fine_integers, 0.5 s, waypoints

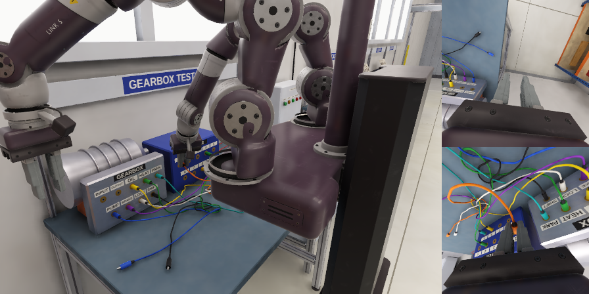R 447 -31 1032, 40 -20 -90, 46 89 1, 12. L 329 423 1176, 0 0 -100, -1 100 0, 25. Base. Camera -204 577 1431, 58 -73 -36, -78 -62 0
44741,-3130,103228,6363,26165,-1377,1208,32903,42285,117607,156,-31373,-13,2508,0,0,0

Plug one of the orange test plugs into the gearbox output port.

46639,17589,103968,142,26853,92,0,32894,42295,117606,156,-31372,-4,2508,6,-6,-1
